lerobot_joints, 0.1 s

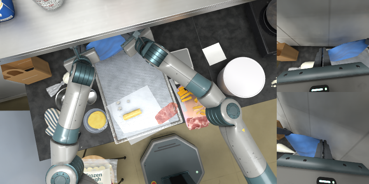R joints 90 -7 -73 36 -124 40 22, 969 151 248, 78 41 -47, 46 -89 0, 4. L joints 101 34 -93 64 67 -64 -134, 926 340 235, 68 12 -72, 18 -98 0, 4. Torso joints 655. Camera 588 154 965, 10 -2 -99, -25 -97 -1
{"right_j1.pos": 90.3, "right_j2.pos": -7.2, "right_j3.pos": -72.7, "right_j4.pos": 35.8, "right_j5.pos": -123.7, "right_j6.pos": 40.4, "right_j7.pos": 21.8, "right_grip.pos": 3, "left_j1.pos": 101.2, "left_j2.pos": 33.5, "left_j3.pos": -93.0, "left_j4.pos": 63.9, "left_j5.pos": 66.6, "left_j6.pos": -63.9, "left_j7.pos": -133.8, "left_grip.pos": 3, "t1.pos": 654.9}

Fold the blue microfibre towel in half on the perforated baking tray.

{"right_j1.pos": 90.2, "right_j2.pos": -6.5, "right_j3.pos": -72.9, "right_j4.pos": 37.3, "right_j5.pos": -124.1, "right_j6.pos": 40.8, "right_j7.pos": 22.7, "right_grip.pos": 3, "left_j1.pos": 101.2, "left_j2.pos": 33.4, "left_j3.pos": -93.0, "left_j4.pos": 64.0, "left_j5.pos": 66.5, "left_j6.pos": -64.0, "left_j7.pos": -133.6, "left_grip.pos": 3, "t1.pos": 654.9}
